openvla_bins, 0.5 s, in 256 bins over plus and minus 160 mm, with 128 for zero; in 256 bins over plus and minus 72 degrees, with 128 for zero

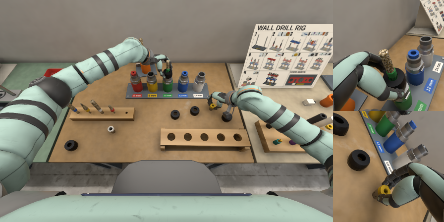R 226 -26 651, 0 48 88, -50 -76 42, 17, tips 12 24 105, 19 53 105, 5 55 105. L 2 -185 639, 40 63 67, -48 76 -43, 42, tips 15 -10 105, 21 -64 105, 6 -64 106. Base. Head 0 56. Camera 1394, 0 -48 -87

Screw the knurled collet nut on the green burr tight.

128 128 128 128 128 128 7 128 128 128 128 128 128 128 128 128 129 130 127 128 83 47 171 127 131 128 127 121 128 128 123 128 128 128 128 128 128
